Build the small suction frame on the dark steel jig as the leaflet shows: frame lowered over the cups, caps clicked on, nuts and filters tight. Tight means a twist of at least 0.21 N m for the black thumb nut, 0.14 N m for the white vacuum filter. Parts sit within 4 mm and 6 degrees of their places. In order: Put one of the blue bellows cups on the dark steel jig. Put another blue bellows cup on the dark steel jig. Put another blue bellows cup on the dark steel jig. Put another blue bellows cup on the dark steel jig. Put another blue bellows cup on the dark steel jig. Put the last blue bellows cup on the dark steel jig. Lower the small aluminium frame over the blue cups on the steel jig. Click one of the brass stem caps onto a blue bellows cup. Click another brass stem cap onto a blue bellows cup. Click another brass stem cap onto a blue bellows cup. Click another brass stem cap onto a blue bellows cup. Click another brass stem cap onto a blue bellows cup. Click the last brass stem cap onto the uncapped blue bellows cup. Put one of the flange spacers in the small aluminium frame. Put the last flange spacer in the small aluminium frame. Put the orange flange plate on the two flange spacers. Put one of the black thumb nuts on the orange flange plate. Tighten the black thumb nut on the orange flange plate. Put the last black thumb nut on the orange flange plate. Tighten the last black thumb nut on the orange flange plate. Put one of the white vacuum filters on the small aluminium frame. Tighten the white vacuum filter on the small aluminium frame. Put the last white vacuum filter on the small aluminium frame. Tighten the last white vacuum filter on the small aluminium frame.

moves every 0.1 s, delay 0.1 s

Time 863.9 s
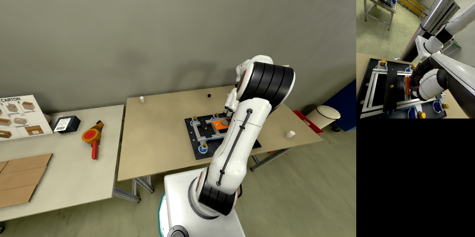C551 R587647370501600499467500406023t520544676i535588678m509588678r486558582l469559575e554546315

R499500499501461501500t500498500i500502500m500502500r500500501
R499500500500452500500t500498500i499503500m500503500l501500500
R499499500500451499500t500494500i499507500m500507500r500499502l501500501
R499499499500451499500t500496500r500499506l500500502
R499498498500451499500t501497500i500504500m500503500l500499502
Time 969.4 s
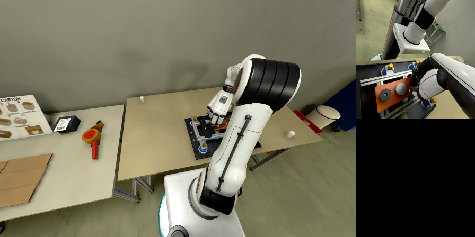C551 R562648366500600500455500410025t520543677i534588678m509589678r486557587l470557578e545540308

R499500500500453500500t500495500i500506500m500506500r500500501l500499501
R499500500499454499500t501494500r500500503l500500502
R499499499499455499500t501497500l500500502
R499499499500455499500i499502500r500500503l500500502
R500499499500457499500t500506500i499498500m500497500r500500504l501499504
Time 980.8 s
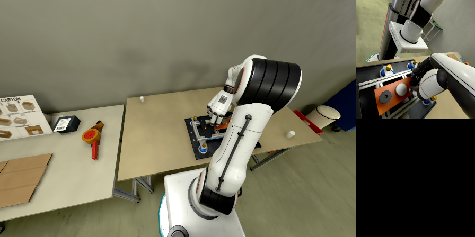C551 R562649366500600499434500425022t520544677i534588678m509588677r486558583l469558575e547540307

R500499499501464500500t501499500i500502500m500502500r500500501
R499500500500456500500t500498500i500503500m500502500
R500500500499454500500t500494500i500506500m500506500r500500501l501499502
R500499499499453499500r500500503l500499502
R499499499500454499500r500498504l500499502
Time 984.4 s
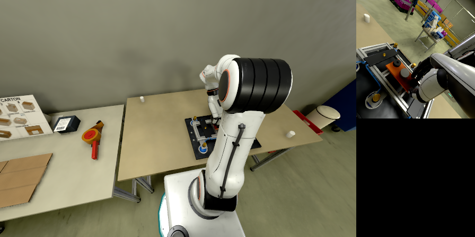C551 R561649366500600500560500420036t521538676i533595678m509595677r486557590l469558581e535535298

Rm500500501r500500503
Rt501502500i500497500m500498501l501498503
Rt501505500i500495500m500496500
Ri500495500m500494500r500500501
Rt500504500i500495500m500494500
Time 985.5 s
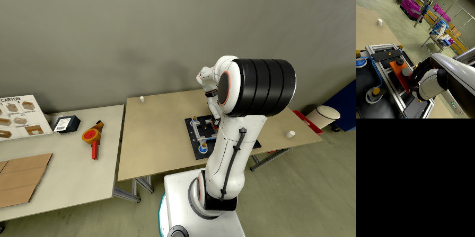C551 R561649366500600500563500422023t521545676i534589678m509589678r486557593l470555584e535535298

R500499500500503500500r500500496l501501496
R500499500500519500500r500500496l501501496
R500499500501536500500r500500496
R501500500501544500500t501517495m500491497r500501496l500501497
R501500499500545501500r500501496l500501497
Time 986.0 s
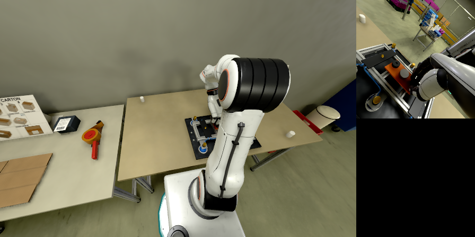C551 R562649366501600500538500407021t522546676i533587678m508588677r486557587l470557578e537537303

R501499499500545501500
R501499499501545501500r500501496l500501497
R501499499501545501500
R500499499501542501500
R500499499501525501500t503517495r499502498l500501499
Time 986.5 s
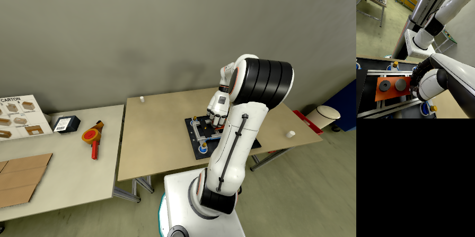C551 R562649366501600499447500415021t520546676i533587678m509588678r486558581l469558573e547540308

hold
hold
R499499500501502500500t503513497i499493498m500493497r500501499
R500499500501500500500t501504499i500498499m500497499r501500500
R500499499501482500500t500499500i500501500m500501500r500499500
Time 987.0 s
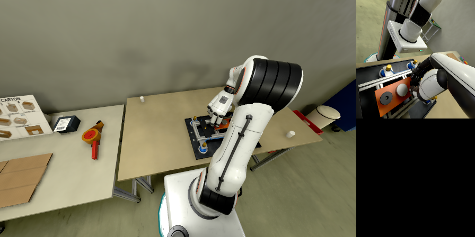C551 R562649366500600499434500425021t520545676i534587678m509588678r486560580l469559572e548540307

R500499499500461500500t500499500m500501500
R499499500500452499500t499499500i499502500m500502500
R499500500500451499500t499498500i500502500m500502500
R499500499499450499500t500495500i500506500m500506500r500500502l500499502
R499499499499453499500t501495500i500506500r500499506
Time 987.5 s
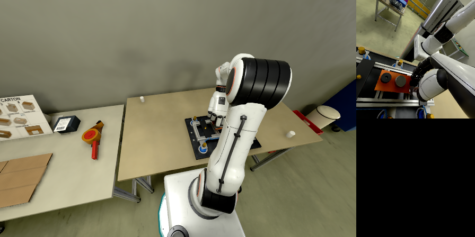C551 R562649366499600501493501400026t520543676i533590678m509590678r486559580l469559572e541539307

R500499499499471499500t501497500i500504500r500499505l501497507
R500499499r500499509l501499504
R501499500500498499500l501498507
Rt501502501i500498500m500497500r500499507l501499506
Rt501504501i500496500m500494500
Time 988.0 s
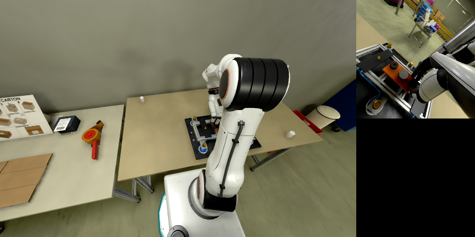C551 R562649366500600500537500407036t520538676i534595678m509596678r486557590l469557579e537537303

R500500499i500496500
Rt500505500i500496500m500494500l500500501
Rt500505500i500496500m500494500
Rt500505500i500496500m500499500
R500499499500503500500t500500499i500495500
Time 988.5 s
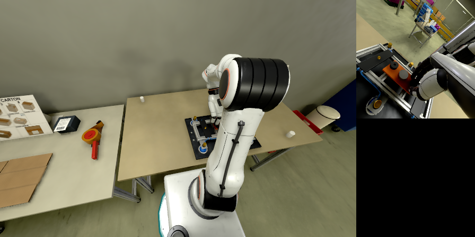C551 R562649366500600500537500407024t521543677i534589678m509589679r486557594l470555584e537537303

R500500500500520500500t500505499i500499500m500496499
R501500500500538500500t501512497i499496499m499492497r500501497l501500497
R501500500500546501500t502518495i499494497m499490496r500500496l501501496
R501500499500547501500t504518495i499493498m499489496r500500496
R501500499500547501500t504519494i498492497m500489495r500500496l501501496
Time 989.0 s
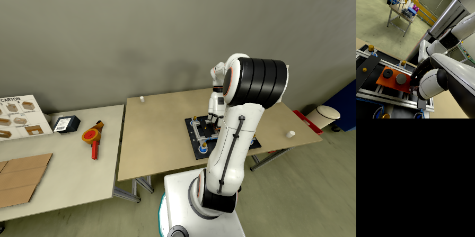C551 R562649366501600500490500400021t519546677i534587678m509588678r486557591l470556582e542540308

R501499499501544501500t505520494m500488495r500500496
R501499499501527501500t506520494r500500496l501501497
R500499499501509501500t508516495i499494498r500501496l500501497
R499499500501502500500t510514497i499495499m499488496r499501496l500501497
Rt510516495i499494498m499487495r499501496l500501497
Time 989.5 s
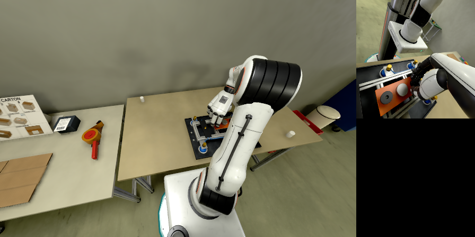C551 R562649366500600499436499423020t516546676i534586677m510589679r486558585l470558576e548540308

Rt510519495i498493498r499501497l500501497
Rt508515496i498494498m499490496r500501498
R500499499500502500500t502505499i499498500m500496499r500500501l500500501
R500499499500501500500t500499500i500501500m500501500
R499499499501483500500t500498500i500502500m500501500
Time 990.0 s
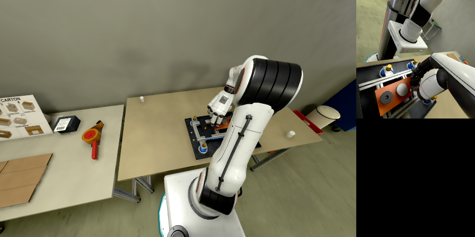C551 R562649366500600499435500424021t517546676i534587678m509589679r486558581l469559573e548540307

R499499500501463500500t501498500i500502500m500502500r500500501
R499500500500453500500t501498500i500502500m500502500
R499500500499451499500t501495500i500505500m500505500r500499502l501499502
R499500500499451499500t502494500i500507500m500505499r500501505l500500503
R499499500499455499500t503496500i500505500m500503499r500500505l501498507
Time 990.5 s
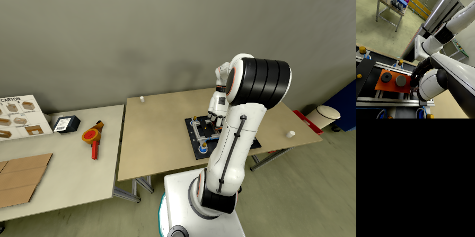C551 R562649366499600501504501400031t518541676i534592678m510594679r486557584l469558576e539539306

R499499499500472499500r500500505
R500499499500490499500t502500500i499500500l501498504
Rr500500503l500500502
Rt501503500i500498500m499497500r500500504l500499503
Rt501504500i500496500m499495500
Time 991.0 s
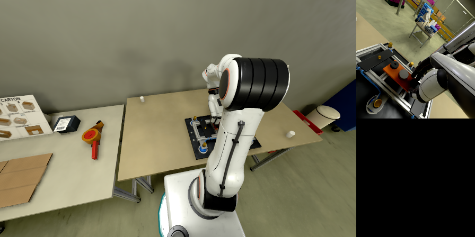C551 R562649366500600500537500407036t521538676i534596678m510596678r486557591l470556583e537537303

Rt501504500i500496500m500495500
Rt500503500i500496500m500495500
Rt500503500i500496500m500495500
Rt500503500i500496500m500500499
Rt500503500i500495500m500501499
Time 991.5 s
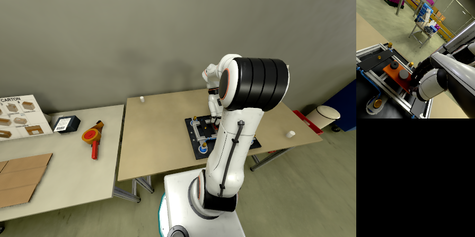C551 R562649366500600500537500407025t521544676i534590678m509590679r486557594l470555585e537537303

Rt500502500i500499500m500496499l500500499
Rt501507498i499496498m500492498r500500497l501501497
Rr500500496l501501496
R500499499500503500500t501509497i499495498r500500496l501501496
R500499499500520500500t501511497i499495499m499493498r500500496l501501496
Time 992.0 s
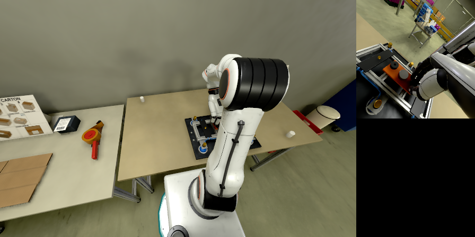C551 R562649366500600500537500407022t522545676i534588677m509589678r486557591l470556582e537537304

R501499499500538500500t501512497r500500496l501501497
R501499499500546500500t502514496i499494498m500492497r500500496l501501497
R501499499500547500500t505515496i499493498r500501496l500501497
R501499499501548501500t508517495m500490496r499501496l500500497
R501499499501544501500i498494498r499501496l500501497
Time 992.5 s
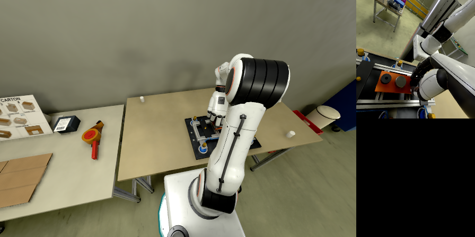C551 R562649366501600499464500407020t515547675i534586677m509589678r486558585l470558576e545540309

R501498499501528501500t512516496r499501496l500501497
R501498499501510501500t514516496i498493498m499490496
hold
Rt513517496i498493498r500502499l500501499
hold
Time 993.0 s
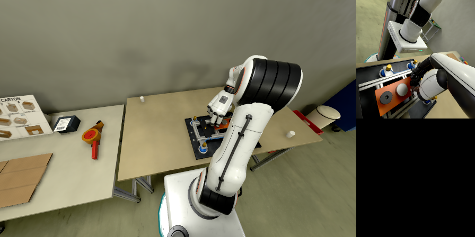C551 R562649366500600499436500424019t517547675i534586677m509588678r486559580l469559573e548540307

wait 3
Rt512517494r500501499
hold
hold
R500498499500503500500t506509498i499496499m499494498
R499498499500501500500t499500500i500500501m500499500r500499500
R499498499501483500500t499499500i500501500m500501500
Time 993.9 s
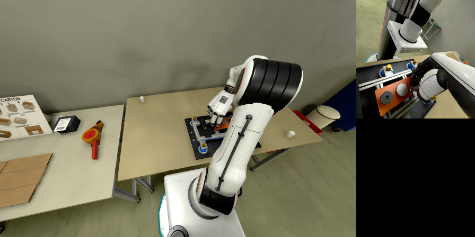C551 R562649366500600499435500424021t519546676i534587678m509589679r486561579l469560572e548540307

R499499499501463500500t500499500i500502500m500502500
R499499500500453500500t500499500i500502499m500502499
R499499500499451499500t500498500i500503500m500503500
R499499499499452498500t501494501i500506500m500505500r500498503l501498505
R499500499499455499500t502495501i499505500m500504500r500498509l500498504
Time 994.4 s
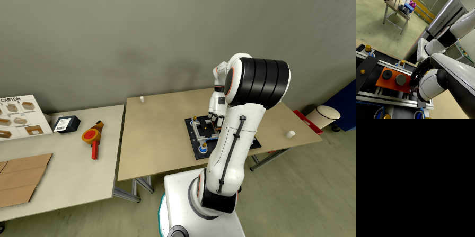C551 R562648366500600501513501401030t518542676i534592678m509593678r486559580l469559573e539538306

R499500499499472499500r500498507l501497508
R500499499500490499500t502499500l500499505
Rt501499500r500500503l500501504
Rt501504500i500498500m500497500r500500507l501499505
R500500499t501505500i500496500m500494500
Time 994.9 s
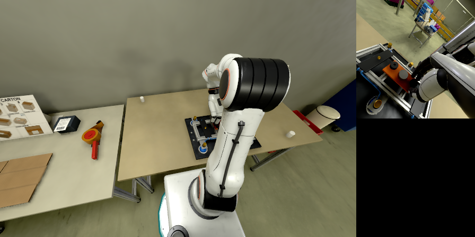C551 R562648366500600500537500407034t521539677i534595678m509595678r486557590l469557582e537537303

Rt500505500
Rt500504500i500496500m500494500
Rt500504500i500496500m500494500
Rt500499500i500496500m500499499
R500499499500503500500t500499500i500496500m500500499
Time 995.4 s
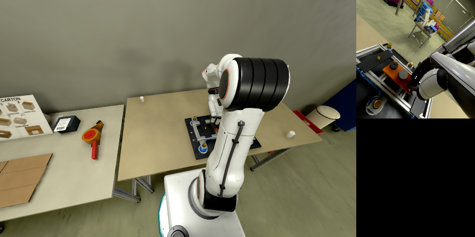C551 R562648366500600500537500407024t521544677i534589678m509588679r486557594l470555585e537537303

R500500499500520500500t501508498i500498499m500495498r500500499l500500499
R501500500500538500500t501516495i499496498m500491497r500500496l501500496
R502500500500546501500t502518495i499495498m500491497
R502499499500547501500t504518495i498494498m499491497r500500496l501501496
R502499499500547500500t507518495i498493498m499489496r499500496l501501496
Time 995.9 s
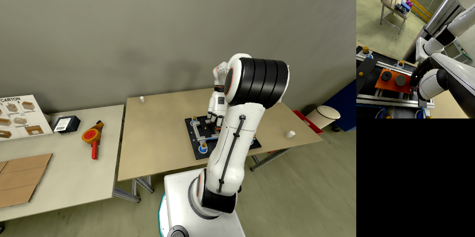C551 R562649366501600499473500404020t515546676i534587677m509588678r486557590l470556581e543540309

R501499499501545500500t511519495m499488495r499500496
R502498499501527501500t513518495i498492498r500501496l500501497
Rt515518496r500501496l500501497
R501499498501502501500t517518495r500501496l500501497
R501499498
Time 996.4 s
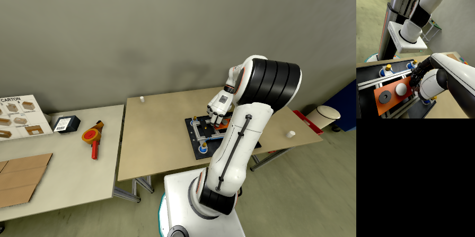C551 R562649366500600499436499423017t512548675i534588678m509586678r486558583l470558575e548540308

Rt518518495i498491497r499501497l500501497
Rt514513497i499493498m500493497r500501498l500501498
Rt505504499i499498499m500497499r500500501l500500501
R501498498t500499500i500501500m500501500
Rt500499500i499502500m500501500
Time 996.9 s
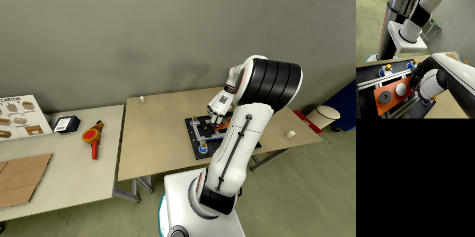C551 R562649366500600499436499424018t512547675i534588677m509586678r486558582l469558574e548540308

R501496499t501498500i500502500m500502500
R501486499t501498500i500502500m500502500
R502476499501498500500i500502500m500502499
R517477499501491499500t504492500i500508500m500508499r500499503l500499502
R533485498500484499500t506488501i500510500m500511500
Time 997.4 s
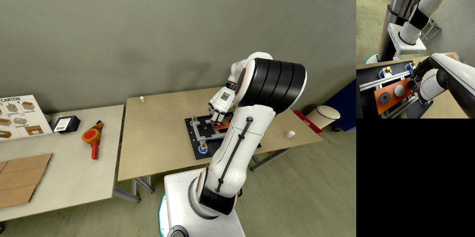C551 R565641366500600501440501420028t513543675i534593678m509591677r486558584l469558576e547539305

R546494498499481500500t507490501i500507500l501497505
R552499497499481500500t505495501r500500503l501498505
R553503497499481499500l501498504
R551504498499481498500r500500503l501500503
R551504498499481498500t501500500r500500503l501500503
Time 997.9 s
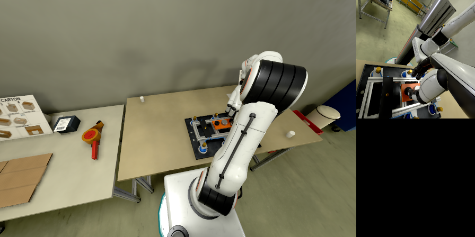C551 R589639365499600501468500405046t520533677i534600678m509600678r486557588l470555581e552542309

R553504497500481498500r500500503
R552504497500481498500r500500503
R551503497500481498500r500500503l500501501
R552502496500481498500
R554501494500481498500
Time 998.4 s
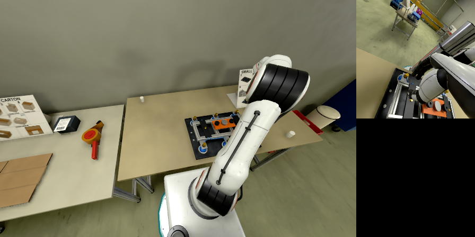C551 R617641364499600500502500400046t521533677i534600678m509600678r486557593l470555584e559546313

R554502496500480498500
R553504498500480498500
R552505500500481498500
R552505500500481498500
R551504499501481498500
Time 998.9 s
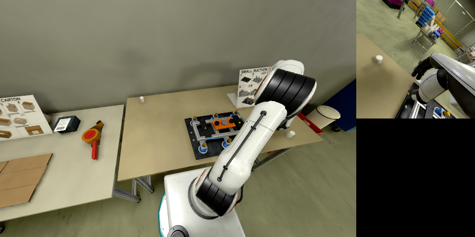C551 R646644363499600499537500407046t521533677i534600678m509600678r486557594l470556585e567550314

R549504497501481499500
R547505497501481498500
R547508498501480498500
R545510499501481498500
R544514498501481498500
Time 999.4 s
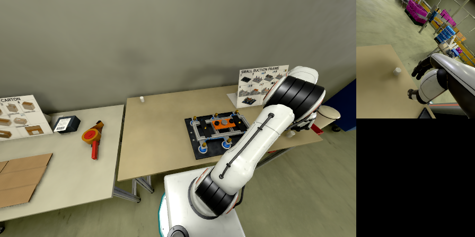C551 R675648363498600499570501429046t521533677i534600678m509600678r486557594l470556585e578556313

R540520499501481498500
R535524499501481498500
R527524499501484498500
R517519499502489498500
R508511499
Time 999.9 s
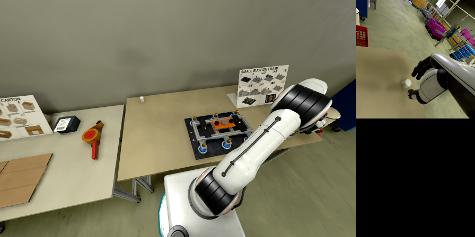C551 R692660362498600500588501453046t521533677i534600678m509600678r486557594l470556585e585561312

R502503499501498498500
hold
R499499500
hold
hold
hold
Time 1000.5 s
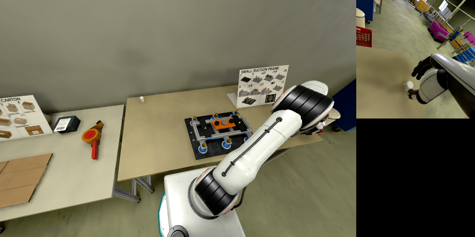C551 R693661363500600500589500454046t521533677i534600678m509600678r486557594l470556585e585561312

R499500500
hold
hold
hold
R500506498
R501513497
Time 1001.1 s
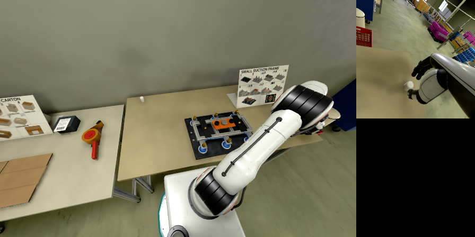C551 R693662363500600500589500454046t521533677i534600678m509600678r486557594l470556585e585561312

R501519497
R501518498t500503500i500498500m500497500
R499515498t500505500i500496500m500495500
R499509499m500495500
R499503500t500504500i500496500m500495500
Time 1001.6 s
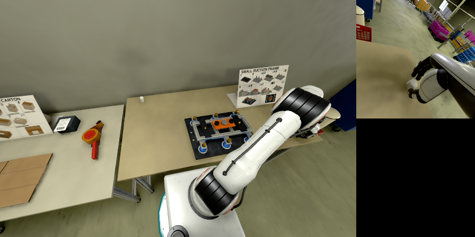C551 R693671362500600500589500454038t521537677i534597678m509596678r486557594l470556585e588564313

Rt500504500i500496500m500495500
Rt500504500i500496500m500495500
Rt500504500i500496500m500495500
Rt500504500i500496500m500495500
Rt500499500i500496500m500499500
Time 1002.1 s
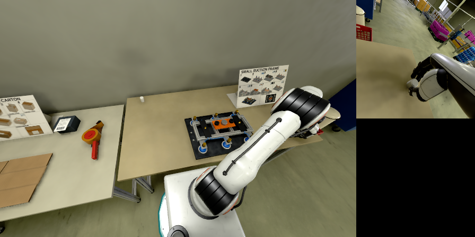C551 R693672362500600500589500454027t521542677i534591678m509589678r486557594l470556585e588564313

Ri500496501m500501500
Ri500496500
R499498499t500502500i499500500m500499500
R497492500500498500500t501508499i499498499m500496499r499500498l500500499
R493484501500495500500t501511498i499497499m500494498r500500496l501500496
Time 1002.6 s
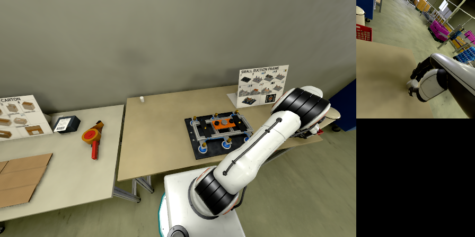C551 R693671362500600500589500455026t521542677i533588678m509589678r486557593l470556585e587564313

R478478503500490500500r500500496
R461478505500485500500t500511497i499494498m500494498r500500496l501501496
R452481506500483500500t501512497r500500496l501501496
R450485506500483500500t501514496i499493498m499492497r500500496
R449487505500484501500t501516496i499492498r500501496l500501497
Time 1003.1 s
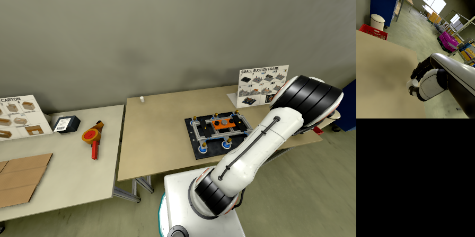C551 R674661365501600500598499480023t522543677i533588678m509588678r486557587l471557578e572547305

R449486505500484501500t501517495i499491497m499491496r500501496l500500497
R449484506500483501500r499501496l500501497
R449484507500483502500r499501497l500501497
R449487508500483502500t501517495i499492498r499501497
R449489507500483501500r500502498l500501498
